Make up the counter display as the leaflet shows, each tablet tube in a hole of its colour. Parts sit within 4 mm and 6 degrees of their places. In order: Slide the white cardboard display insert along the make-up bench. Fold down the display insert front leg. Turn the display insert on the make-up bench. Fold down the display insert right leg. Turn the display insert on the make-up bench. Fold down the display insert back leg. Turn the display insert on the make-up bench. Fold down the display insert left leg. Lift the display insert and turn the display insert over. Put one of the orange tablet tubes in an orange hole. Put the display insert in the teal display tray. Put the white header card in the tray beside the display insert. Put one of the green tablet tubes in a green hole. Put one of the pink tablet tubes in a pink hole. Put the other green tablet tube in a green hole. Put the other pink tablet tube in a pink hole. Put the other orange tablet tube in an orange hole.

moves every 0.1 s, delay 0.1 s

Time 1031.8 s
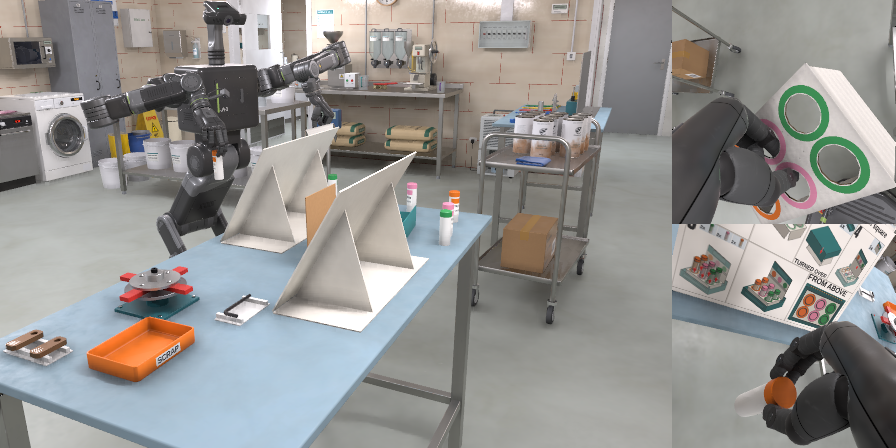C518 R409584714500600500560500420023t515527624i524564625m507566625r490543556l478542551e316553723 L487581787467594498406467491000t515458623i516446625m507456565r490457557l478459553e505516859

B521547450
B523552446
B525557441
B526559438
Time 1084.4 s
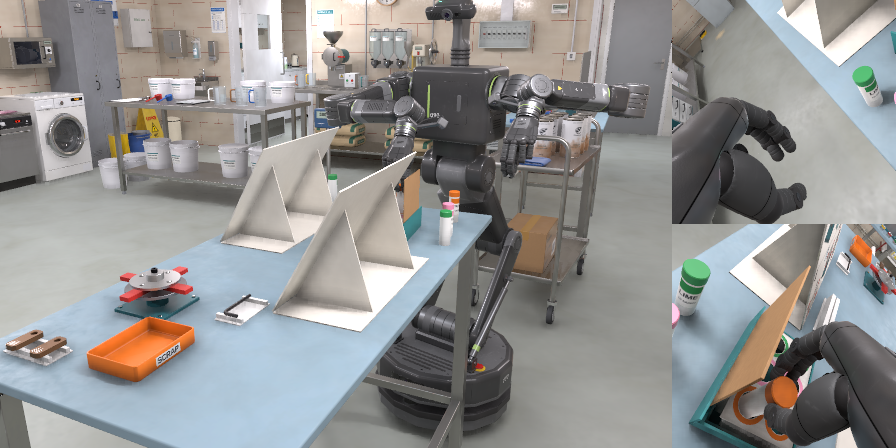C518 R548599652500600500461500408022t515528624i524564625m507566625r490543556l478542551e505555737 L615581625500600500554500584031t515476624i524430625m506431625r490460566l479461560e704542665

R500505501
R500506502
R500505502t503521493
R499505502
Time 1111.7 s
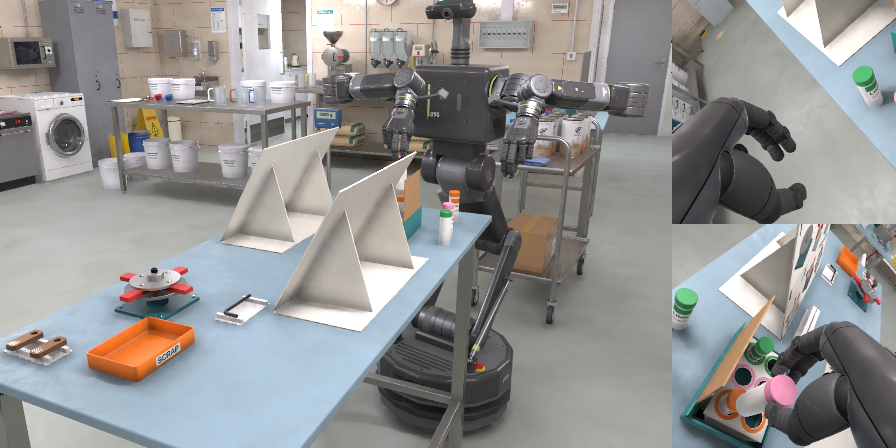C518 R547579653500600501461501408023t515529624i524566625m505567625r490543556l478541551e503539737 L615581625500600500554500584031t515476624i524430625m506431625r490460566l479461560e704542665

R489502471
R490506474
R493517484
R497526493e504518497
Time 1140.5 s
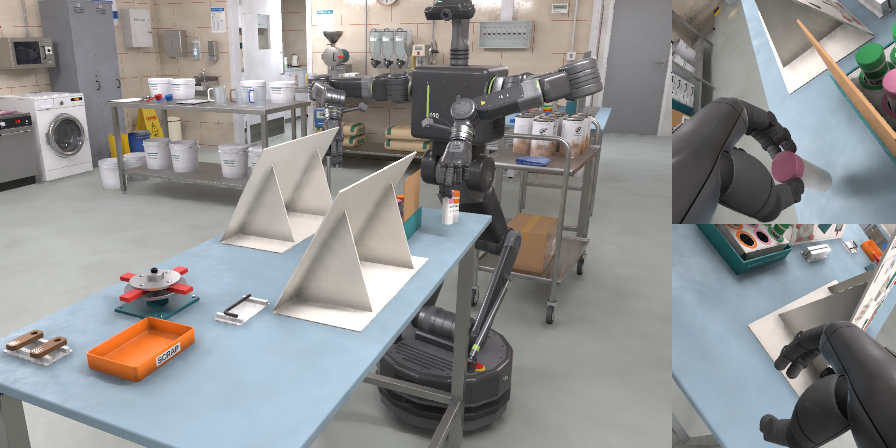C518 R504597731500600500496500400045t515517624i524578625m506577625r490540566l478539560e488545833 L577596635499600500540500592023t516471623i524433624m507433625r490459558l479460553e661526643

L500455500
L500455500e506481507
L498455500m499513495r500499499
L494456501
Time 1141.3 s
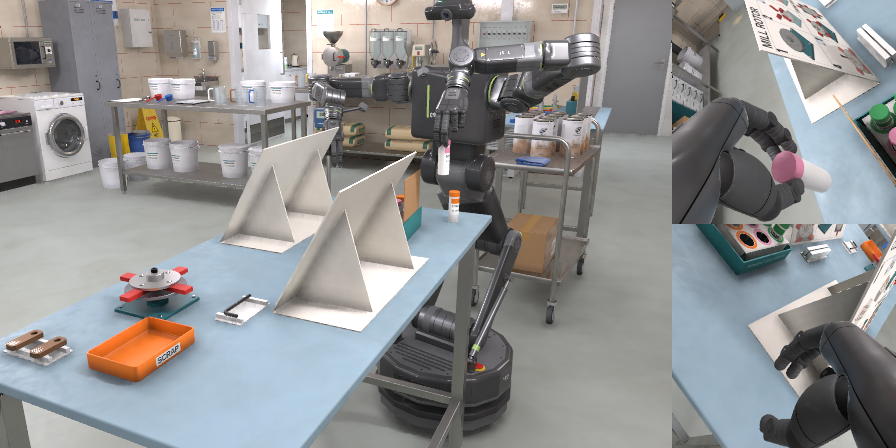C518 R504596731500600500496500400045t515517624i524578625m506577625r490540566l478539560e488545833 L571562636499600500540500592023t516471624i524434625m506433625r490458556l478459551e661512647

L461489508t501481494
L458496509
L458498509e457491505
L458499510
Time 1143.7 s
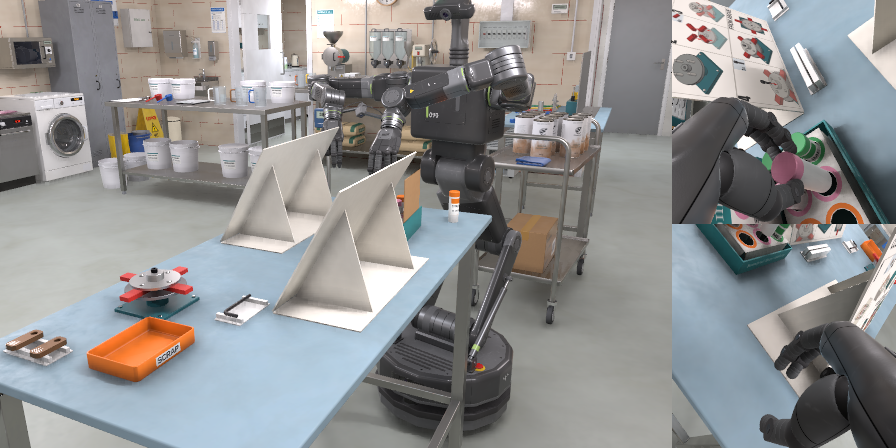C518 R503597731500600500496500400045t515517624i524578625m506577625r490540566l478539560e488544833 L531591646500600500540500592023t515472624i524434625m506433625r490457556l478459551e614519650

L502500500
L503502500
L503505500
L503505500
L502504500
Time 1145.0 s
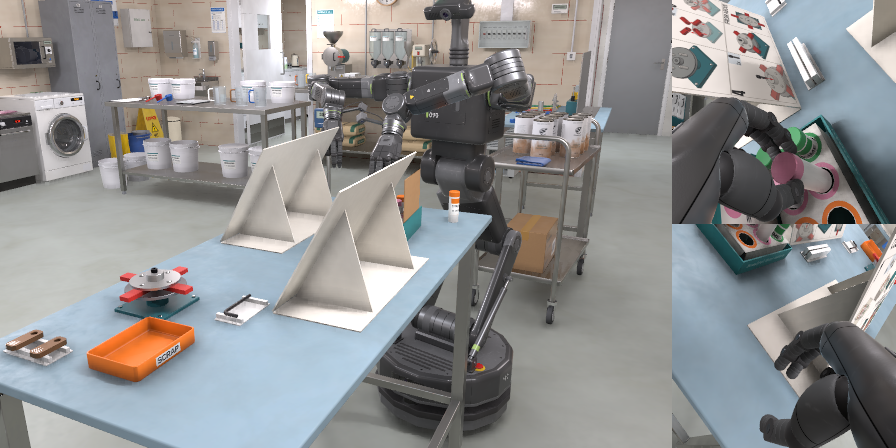C518 R503597731500600500496500400045t515517624i524578625m506577625r490540566l478539560e488544833 L532596646500600500540500592023t515472624i524434625m506433625r490457556l478459551e614521649

L501504500
L501504500
L501505501e497500501
L501505501
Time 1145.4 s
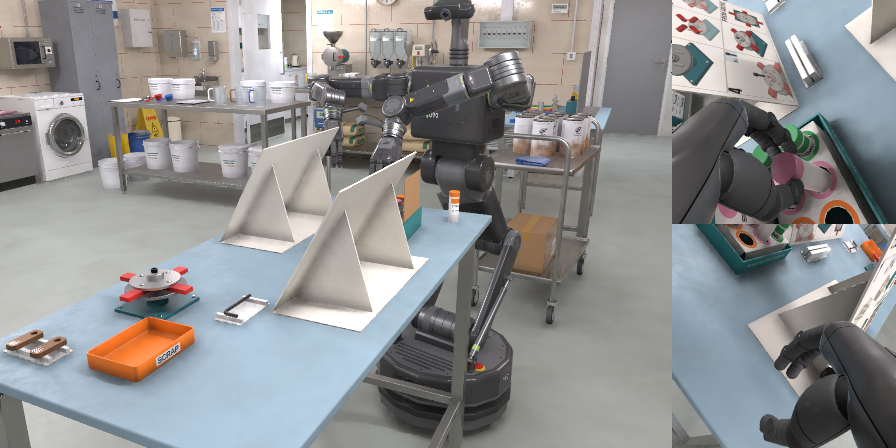C518 R503597731500600500496500400045t515517624i524578625m506577625r490540566l478539560e488544833 L531598646500600500540500592023t515472624i524434625m506433625r490457556l478459551e613523649

L501505500
L502506500
L502505500
L502505500
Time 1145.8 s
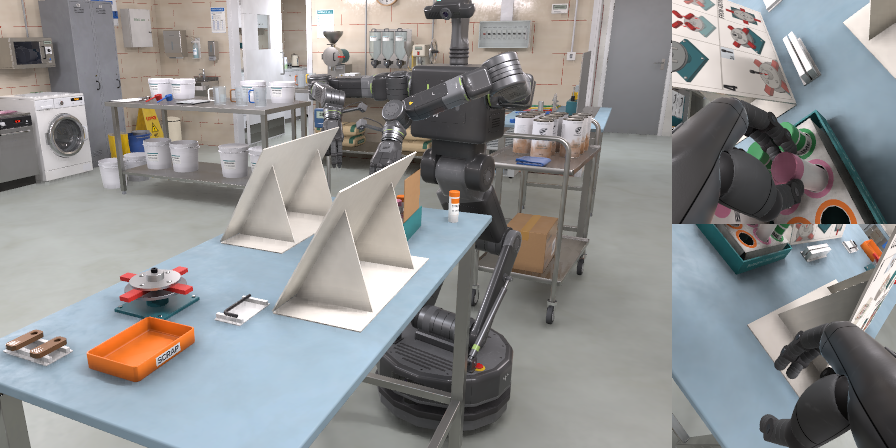C518 R503597731500600500496500400045t515517624i524578625m506577625r490540566l478539560e488544833 L531600646500600500540500592023t515472624i524434625m506433625r490457556l478459551e612523649

L501505500
L501505500
L501505500
L502505500
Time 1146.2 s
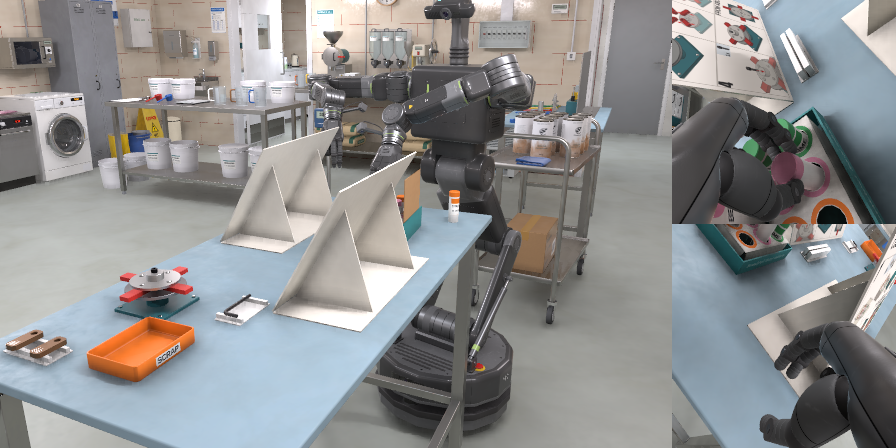C518 R503597731500600500496500400045t515517624i524578625m506577625r490540566l478539560e488544833 L531603646500600500540500592023t515472624i524434625m506433625r490457556l478459551e612525649

L502504500
L502503500
L501502500
L501502500
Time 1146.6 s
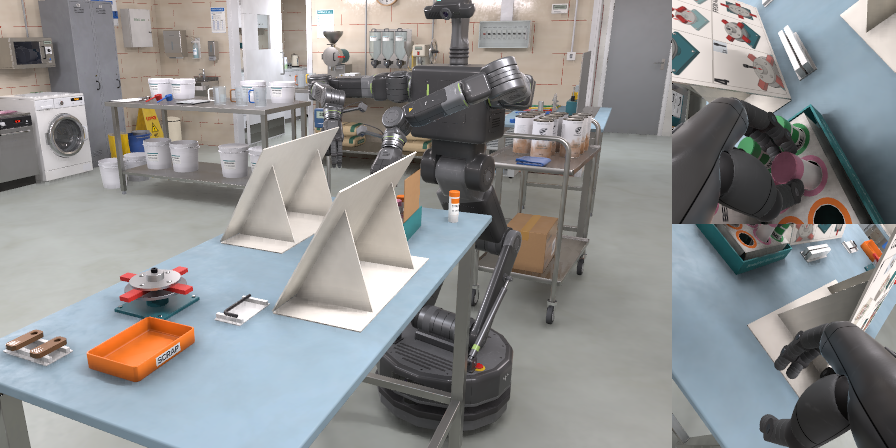C518 R503597731500600500496500400045t515517624i524578625m506577625r490540566l478539560e488544833 L532605646500600500540500592023t515472624i524434625m506433625r490457556l478459551e612526649

L502501500
L502501500
L502501500
L501501500
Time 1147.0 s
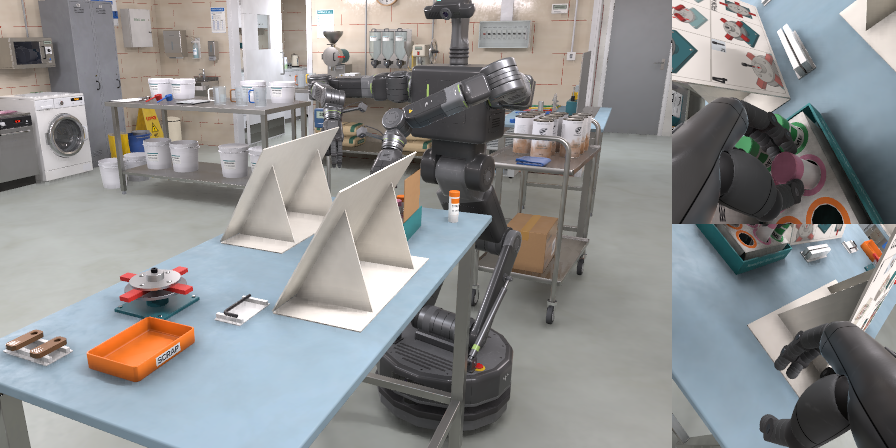C518 R503597731500600500496500400045t515517624i524578625m506577625r490540566l478539560e488544833 L532606646500600500540500592023t515472624i524434625m506433625r490457556l478459551e612527649

L501501500
hold
hold
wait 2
L502500500
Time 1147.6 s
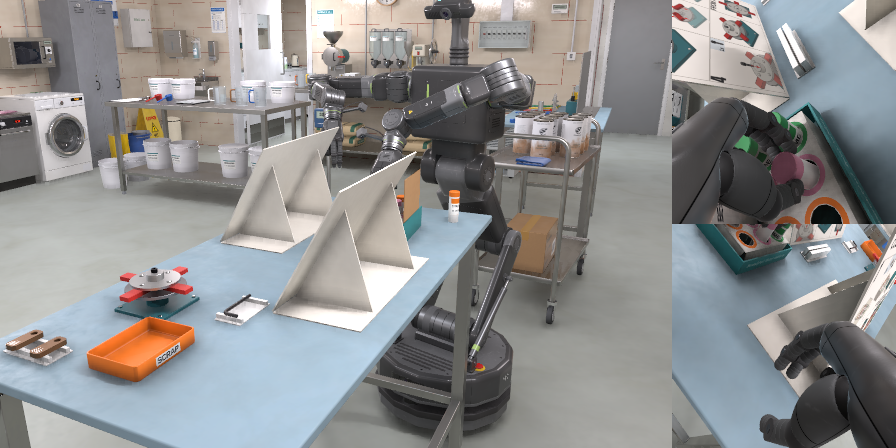C518 R503597731500600500496500400045t515517624i524578625m506577625r490540566l478539560e488544833 L532606646500600500540500592023t515472624i524434625m506433625r490457556l478459551e611527649

L502501500
hold
L501499500t502477492i497511497m501513495
Lt502475491i497512496m500514494
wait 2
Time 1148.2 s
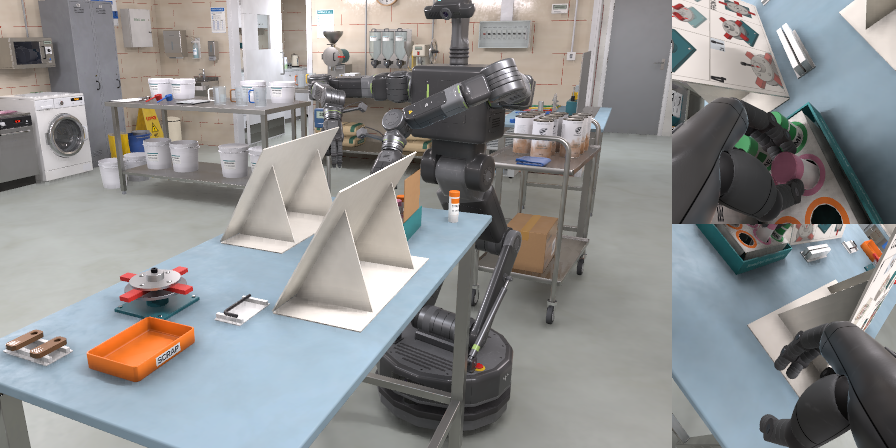C518 R503597731500600500496500400045t515517624i524578625m506577625r490540566l478539560e488544833 L532606646500600500540500592023t515472624i523434625m506433625r490457556l478459551e611527649

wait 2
Lt502479493i499510497m500512496
Lt501491498i500504499m500505499
Lt500501500i500499500m500499500
Lt500501500
Lt500502500i499498500m500498500
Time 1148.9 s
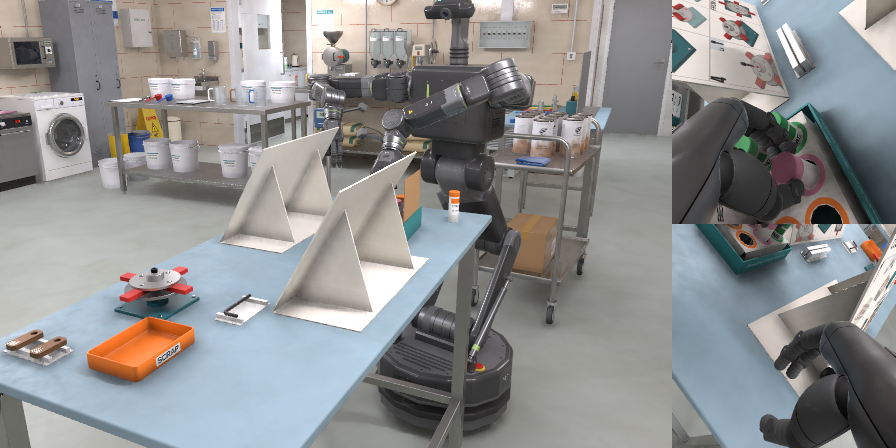C518 R503597731500600500496500400045t515517624i524578625m506577625r490540566l478539560e488544833 L532606646500600500540500592025t515473624i523433625m505433625r490457556l478459551e611527649

Lt500502500i500498500m500498500
Lt500503500i500496500m500496500
Li500497500m500496500
Li500499500
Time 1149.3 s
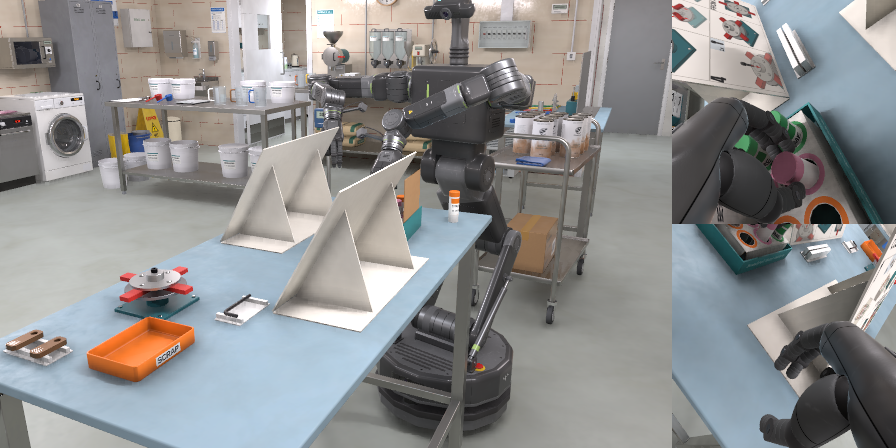C518 R503597731500600500496500400045t515517624i524578625m506577625r490540566l478539560e488544833 L532606646500600500540500592030t515475624i523430625m505430625r490457556l478459551e611527649

Li500502500m500498500
hold
L502495501
L502490501
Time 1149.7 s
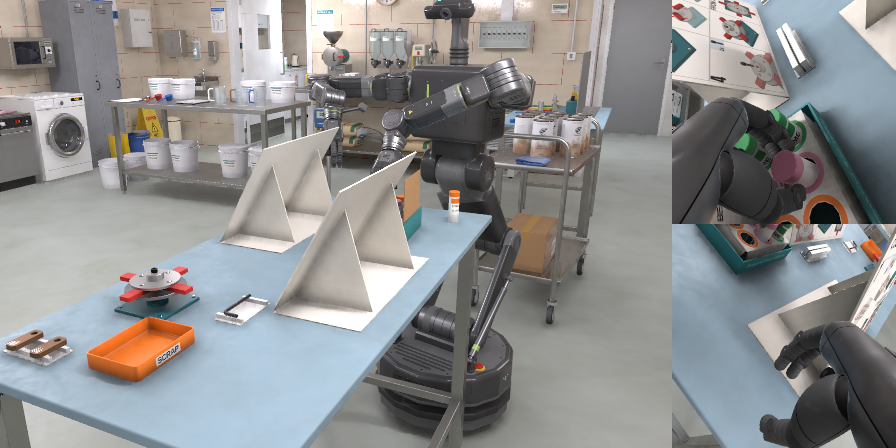C518 R503597731500600500496500400045t515517624i524578625m506577625r490540566l478539560e488544833 L532606646500600500540500592033t515477624i523430625m506428625r490457556l478459551e611527649

L501483501
L501479501m500501500
L501479501t500502500i500499500r500501502l500501501
L502484501i501498500r500502503l500501503
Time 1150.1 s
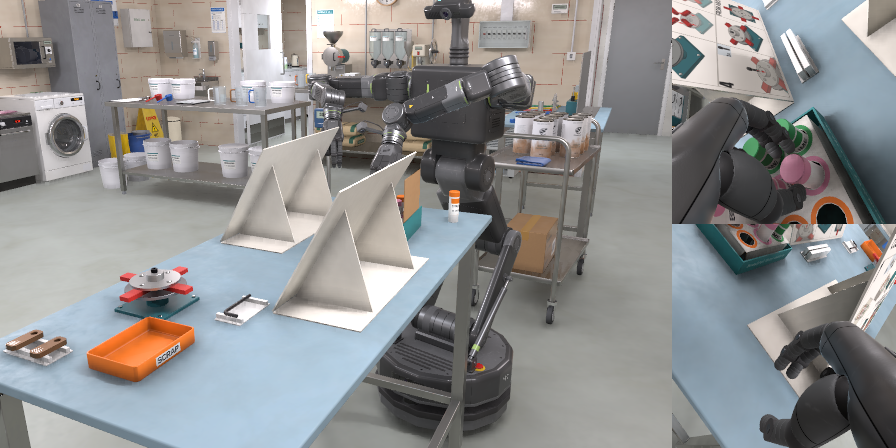C518 R503597731500600500496500400045t515517624i524578625m506577625r490540566l478539560e488544833 L532601647499600500540500592033t515477624i523431625m506427625r490457556l478459551e612525649

L502491501m501500500r500503505l501502507
L501496500i501498500r500501506
Lr500501505l500500503
Lr500500504l500500502
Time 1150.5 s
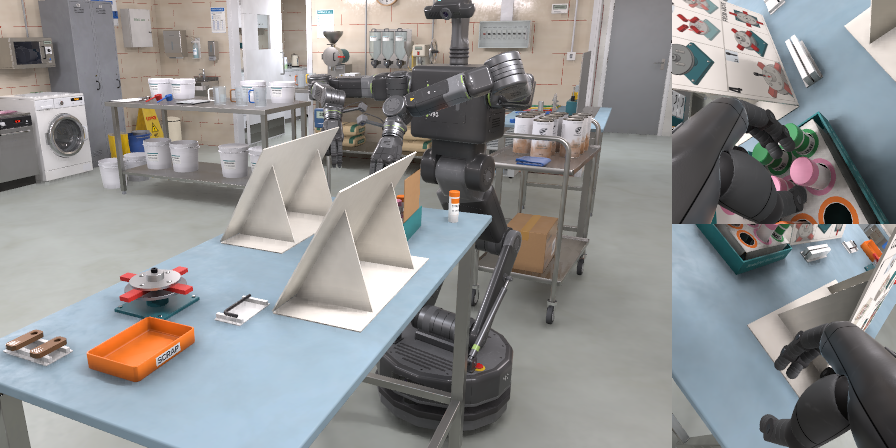C518 R503597731500600500496500400045t515517624i524578625m506577625r490540566l478539560e488544833 L532597647500600500540500592035t515479624i524429625m506428625r490460561l479461557e613523649

Ll500500502
L502496501t500505500i500495500m500495500r500500502
L503489502
L506479504e506486502
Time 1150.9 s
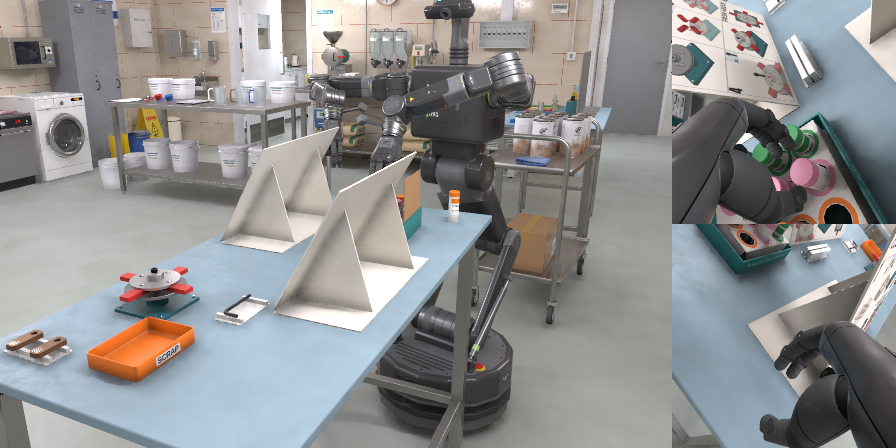C518 R503597731500600500496500400045t515517624i524578625m506577625r490540566l478539560e488544833 L532597647500600500540500592037t515479624i524427625m506427625r490460565l479461559e613523649

L510470507
L517465510500498500500
L523467514500494500500
L529472516500491500500
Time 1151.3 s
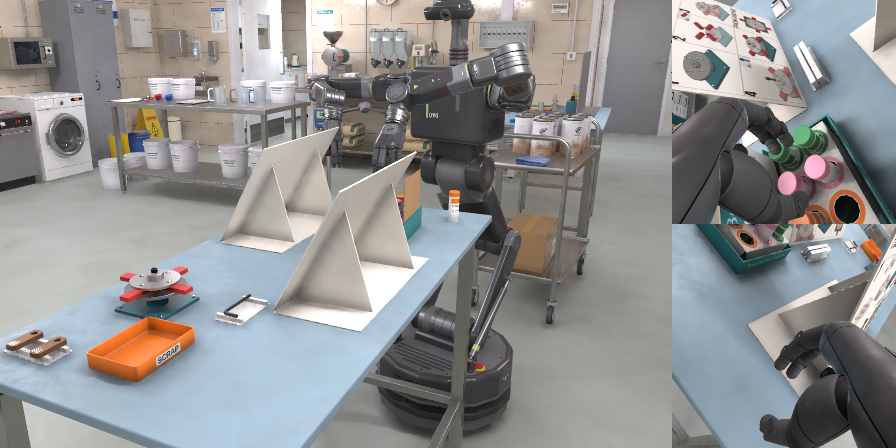C518 R503597731500600500496500400045t515517624i524578625m506577625r490540566l478539560e488545833 L535587649499600500539500592045t515483624i524423625m506423625r490460566l479461559e617516649

L533478516500491500500e517481502
L537483516500491500500
L539489516500490499500
L541495515501490499500
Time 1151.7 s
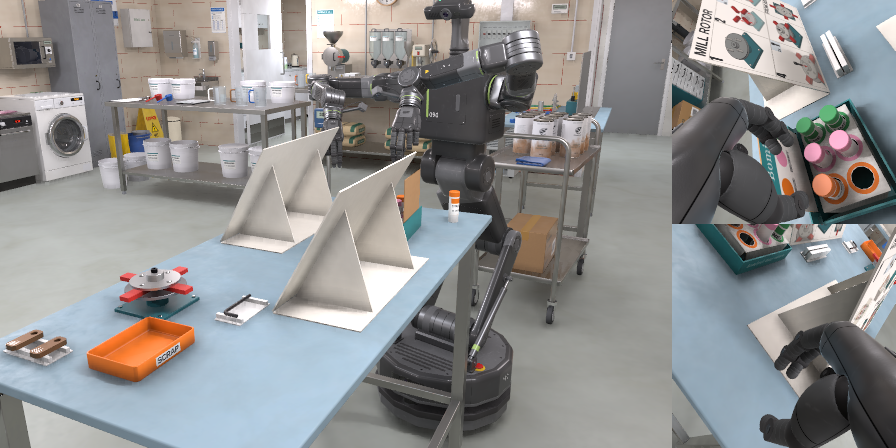C518 R503597731500600500496500400045t515517624i524578625m506577625r490540566l478539560e488544833 L547577656499600500528501596045t515483624i524423625m506423625r490460566l479461559e625509650

L541500513501490499500
L541504511500490500500e518496498
L541507510500490500500
L541509510500490499500
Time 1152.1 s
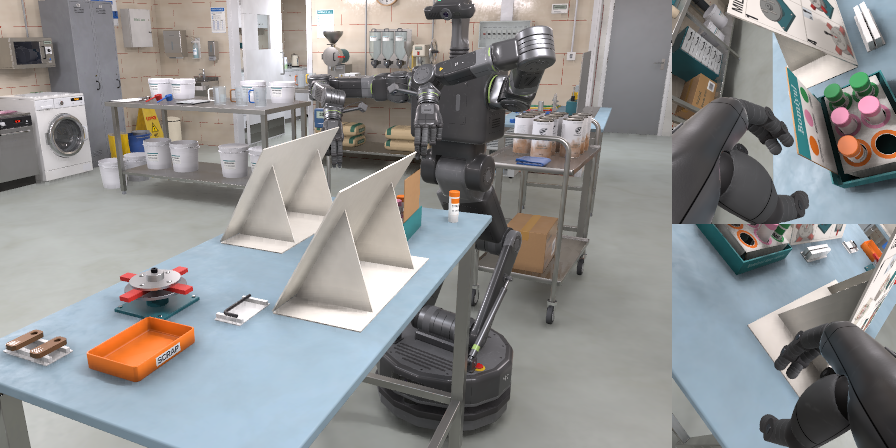C518 R503597731500600500496500400045t515517624i524578625m506577625r490540566l478539560e488544833 L563577661499600500514501599045t515483624i524423625m506423625r490460566l479461559e632507649

L540514511501493499500
L537518511501496499500
L533525510e510510495
L527530508500499500500
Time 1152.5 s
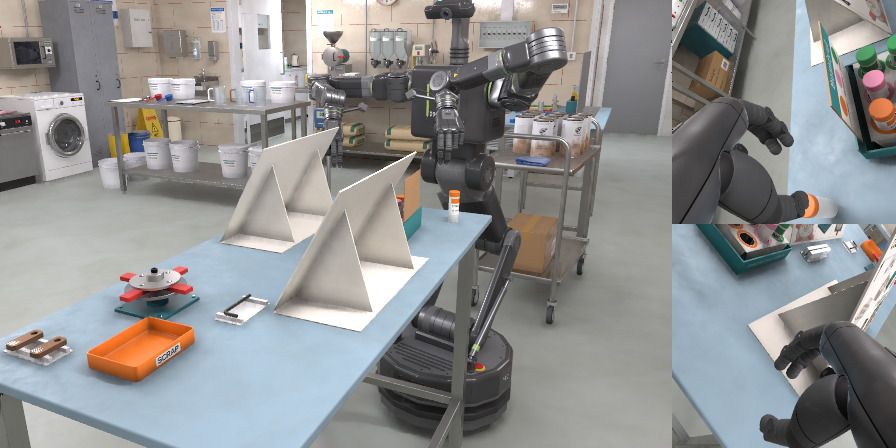C518 R503597731500600500496500400045t515517624i524578625m506577625r490540566l478539560e488544833 L579582666499600500504500600045t515483624i524423625m506423625r490460566l479461559e639509647

L521535505
L514535503
L507530501
L503520500
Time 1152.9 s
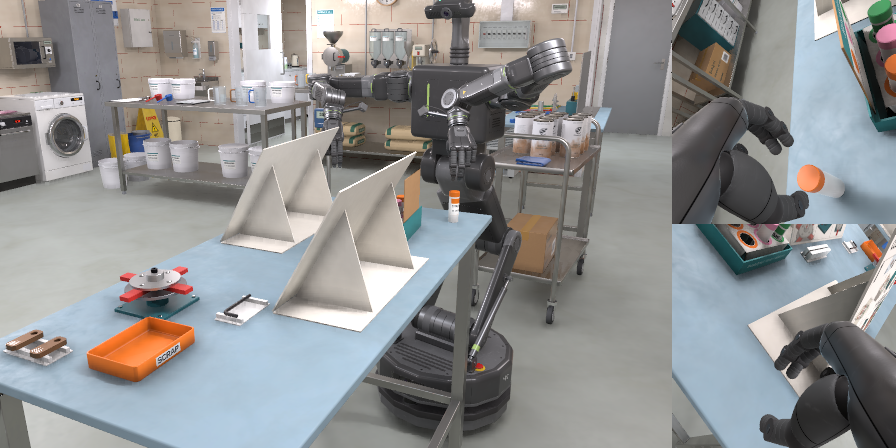C518 R504597731500600500496500400045t515517624i524578625m506577625r490540566l478539560e488544833 L588595668499600500503500600045t515483624i524423625m506423625r490460566l479461559e640516644

L500510500
hold
hold
hold
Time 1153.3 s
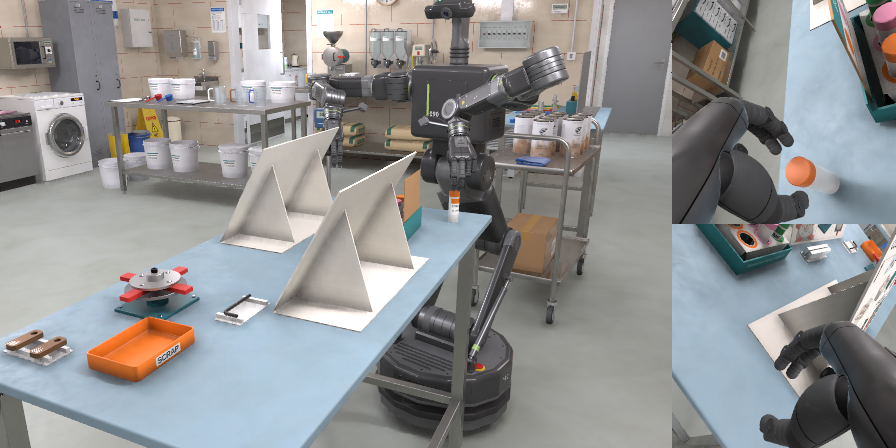C518 R504597731500600500496500400045t515517624i524578625m506577625r490540566l478539560e488544833 L588601668499600500504500600045t515483624i524423625m506423625r490460566l479461559e637520643

hold
L501499499
hold
L500499499
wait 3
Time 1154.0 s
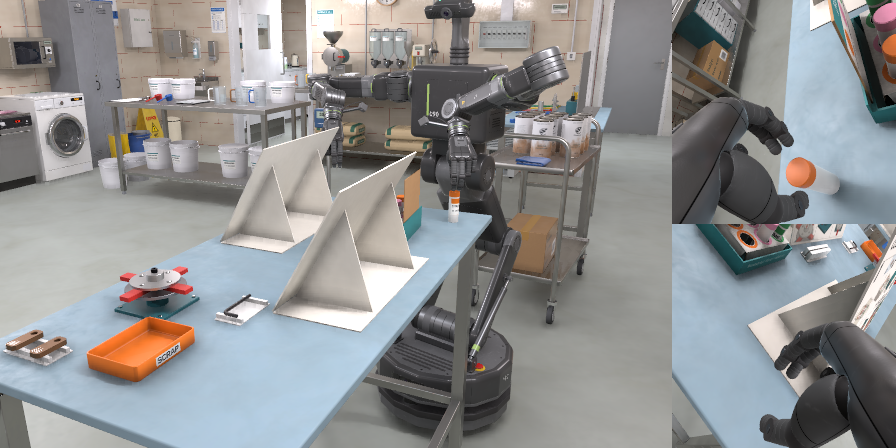C518 R504597731500600500496500400045t515517624i524578625m506577625r490540566l478539560e488544833 L588601668499600500504500600045t515483624i524423625m506423625r490460566l479461559e638520643

L501501499t500497500i500503500m500503500
L501504499t501493499i500502500r500500499
L501508500t500498500i500501500m500501500r500500501e496502500
L501510500t500494500i500502500m500502500r500500499
L500510499t501487498i499507499m500506498r500500497l500500498
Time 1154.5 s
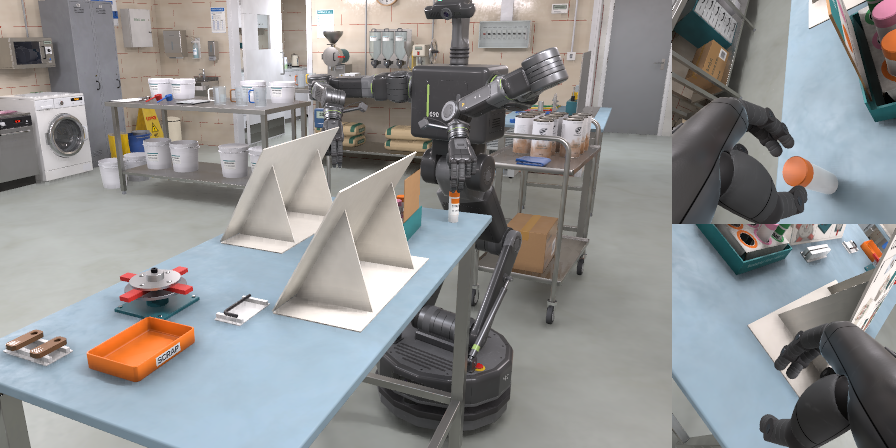C518 R504597731500600500496500400045t515517624i524578625m506577625r490540566l478539560e488544833 L588603668499600500503500600039t515479624i524425625m506425625r490460566l479461559e637521643

L500509499t500499500i500500501m500501500r499500500l501500500
L501508500t500505501m500498501r500500501l500500501
L501507500t499510502
Li500499500
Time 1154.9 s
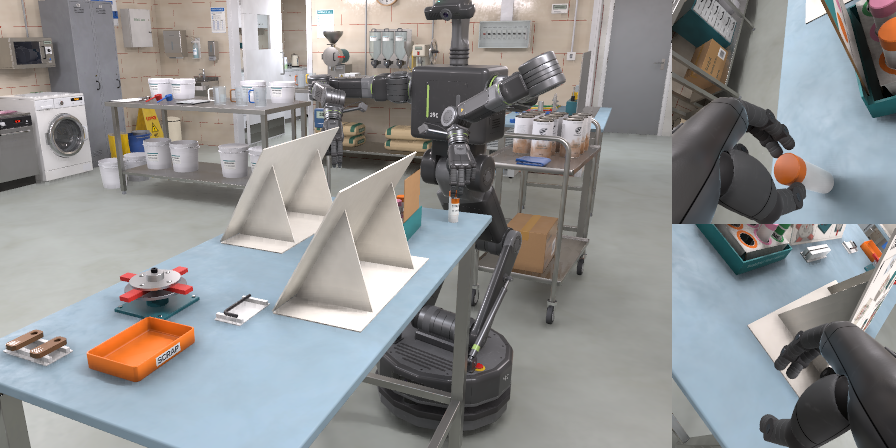C518 R504597731500600500496500400045t515517624i524578625m506577625r490540566l479539560e488544833 L588607668499600500503500600036t515477624i524426626m506426625r490460566l479461559e635523643

Lt500502500
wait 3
L500499501t500493500i500506500m500506500
L500498502t500489500i500511500m500511500
Lt501490498i500505499m500505498r500500499l500500499
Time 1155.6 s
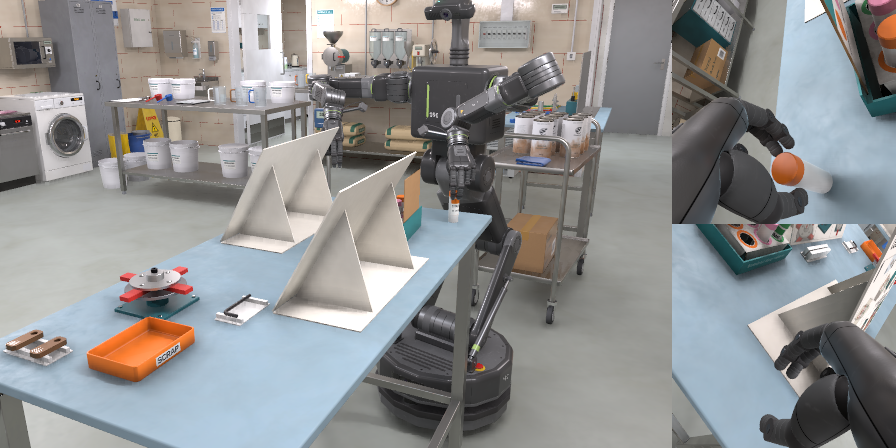C518 R504597731500600500496500400045t515517624i524578625m506577625r490540566l478539560e488544833 L588607668499600500503500600039t515480624i524427626m506426626r490460566l478461560e635524643

Lt500499500i500502500m500502500r500500501
Lt500496499i500503499m500504499r500500501
Lt501482496i499511498m499512497r500500498l501500499
Lt503467488i498518495m499518493l501500497
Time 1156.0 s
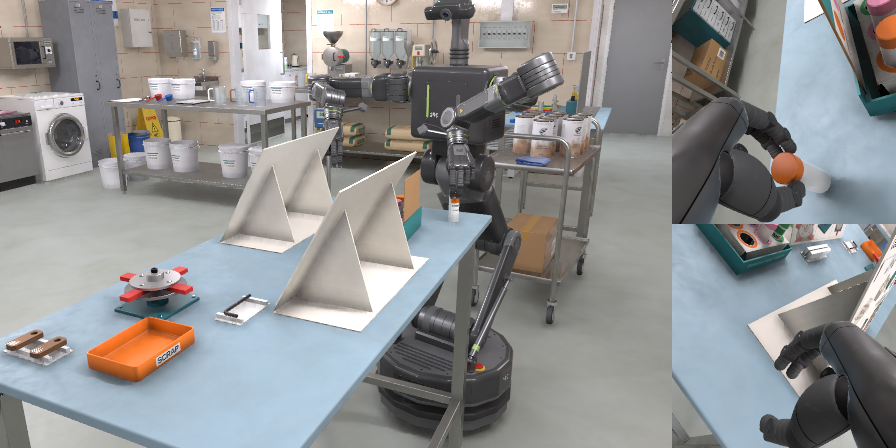C518 R504597731500600500496500400045t515517624i524578625m506577625r490540566l478539560e488544833 L587607668499600500503500600027t515474624i524433625m507431626r490460566l478461559e634524643

Lt504462483i497519493m499519491r500500497
Lt503466485i498516494m499518492r500500497
L501495500t503470488i498515495m499516493r500500497l501500498
L501489500t502473490i498514496m500515494r500500497l501499498
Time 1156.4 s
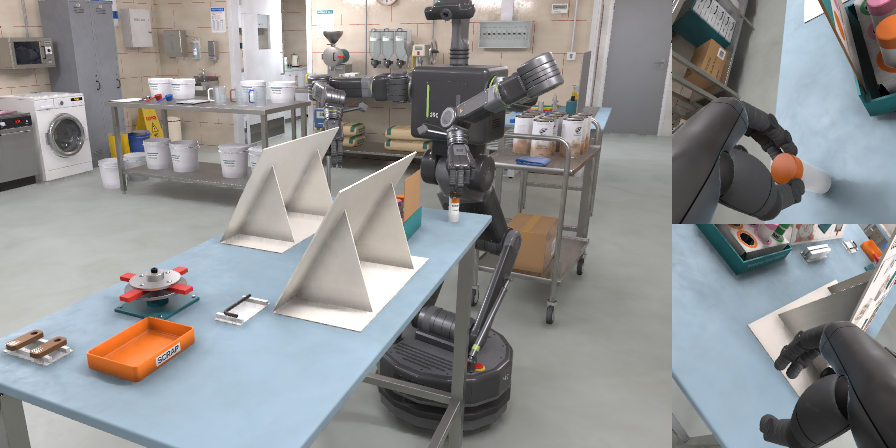C518 R504597731500600500496500400045t515517624i524578625m506577625r490540566l478539560e488544833 L587607668499600500504500600022t516471624i524436625m506433625r490460563l479461556e634524643

L499480501t501476492i498512496m501513495r500500497l500499498
L496472503t501479493i498510497m501512496r500500497l500500498
L489470507t501481494i498509497m500511496l500500498e494478507
L482475512500501500500t501483495i498508498m499510497r500499497l500500498
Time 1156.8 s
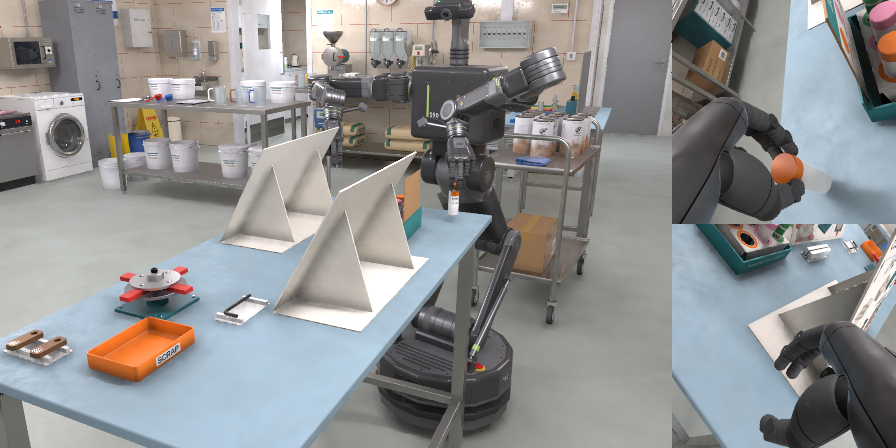C518 R504597731500600500496500400045t515517624i524578625m506577625r490540566l478539560e488544833 L587600669499600500503500600022t515472624i524436625m507433626r490460560l479460554e636520643

L475480516500502500500t501484496i498507498m499509497l500499498
L472485518500503500500t501485496i499507498
L470488518500503500500r499499499l500499499
L470491516500504500500l500499499e468493512
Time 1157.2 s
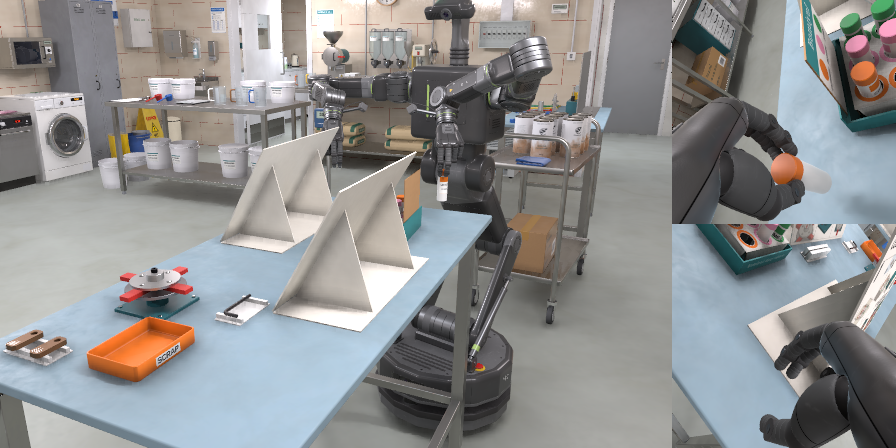C518 R503597731500600500496500400045t515517624i524578625m506577625r490540566l478539560e488544833 L578592675499600500506500600023t515473624i524436625m506433626r490459557l479459551e627513647

L468492511500505500500
L467493506501506500500t501483495i499508498m500510496r500498499
L466495502501507500500
L466495499500508501500
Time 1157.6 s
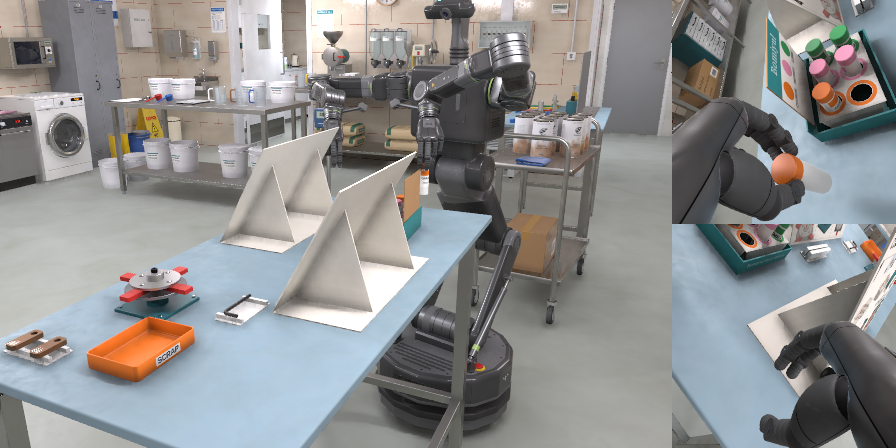C518 R503597731500600500496500400045t515517624i524578625m506577625r490540566l478539560e488544833 L564588680500600500512500599023t515472624i524436625m506433626r490458556l478458551e615511652

L466496498500509501500
L466497496500509500500e487500506
L469498490500509500500
L474498480500509501500
